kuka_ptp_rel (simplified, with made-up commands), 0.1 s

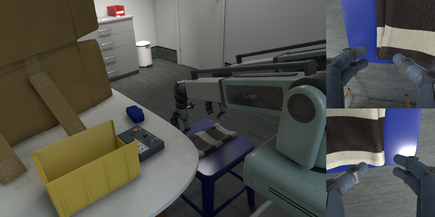R joints 3 71 198 0 -64 -1, 664 -197 544, 12 0 -99, 99 -4 12, 40, tips 0 -29 146, 12 28 147, -12 28 147. L joints -12 72 221 -1 -65 10, 674 41 545, 12 -1 -99, -99 4 -12, 40, tips 0 29 146, 12 -28 147, -12 -28 147. Torso joints 478. Camera -89 664 1210, 72 -50 -48, -61 -79 -8

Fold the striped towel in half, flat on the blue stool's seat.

R: PTP_REL {A1 -0.03, A2 1.05, A3 -6.6, A4 -0.11, A5 -1.82, A6 0.16}
R: GRIP(39.5)
L: PTP_REL {A1 -0.14, A2 1.01, A3 -7.4, A4 -0.02, A5 -1.57, A6 0.10}
L: GRIP(39.7)
